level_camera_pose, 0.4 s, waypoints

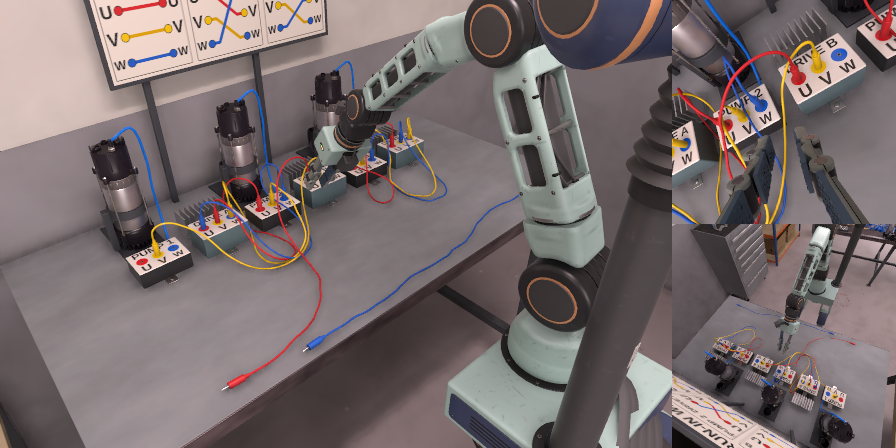R -65 587 1038, -39 80 46, 87 16 47, 25. Base. Camera 715, -2 56 83, 100 4 0
R484647509461580546587516547025 B500500500

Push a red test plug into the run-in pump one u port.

R479644486465591523593533514025
